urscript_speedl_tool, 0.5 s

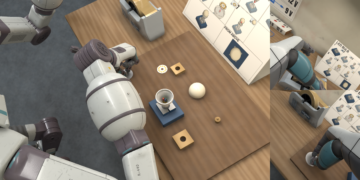R -161 922 666, 0 100 1, 67 0 74, 0, tips 21 44 153, 25 68 155, 9 54 91. L -149 734 964, 75 40 -53, -54 -10 -84, 119, tips 21 13 152, 30 -130 154, 6 -130 154. Camera 957, -12 84 53, 99 14 0

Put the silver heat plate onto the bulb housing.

speedl(in_tool([-0.047, -0.006, -0.054, 0.00, 0.00, 0.00]), a=5) # right
rq_move(255) # right
set_thumb([0.001, 0.006, -0.003]) # right
set_index([0.002, -0.006, -0.002]) # right
set_middle([0.000, 0.001, -0.011]) # right
speedl(in_tool([0.000, 0.000, 0.000, 0.00, 0.00, 0.00]), a=5) # left
rq_move(0) # left
set_thumb([0.000, 0.000, 0.000]) # left
set_index([0.000, 0.000, 0.000]) # left
set_middle([0.000, 0.000, 0.000]) # left
